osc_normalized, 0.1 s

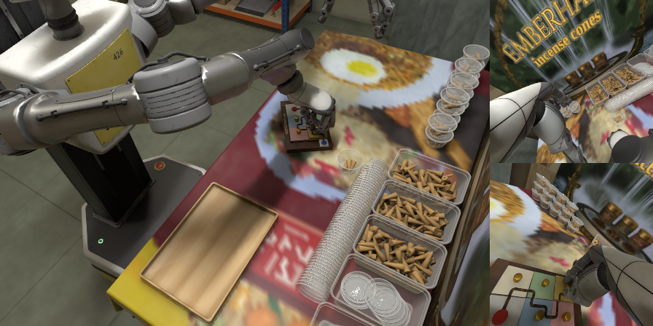R 590 191 48, 4 0 -100, 99 11 4, 2, tips 17 40 134, 26 60 136, 7 56 135, -11 47 60. L 625 231 324, 0 0 -100, -100 0 0, 104, tips 9 10 133, 25 -112 135, 7 -113 135, -11 -113 131. Camera 772 -470 754, -33 53 -78, 89 45 -8

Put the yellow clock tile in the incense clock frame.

[0.000, -0.001, -0.006, 0.000, 0.000, 0.000, 1.00, 0.000, 0.000, 0.000, 0.000, 0.000, 0.000, 0.000, 0.000, 0.000, 0.000, 0.000, 0.000, 0.000, 0.000, 0.000, 0.000, 0.000, 0.000, -1.00, 0.000, 0.000, 0.000, 0.000, 0.000, 0.000, 0.000, 0.000, 0.000, 0.000, 0.000, 0.000]
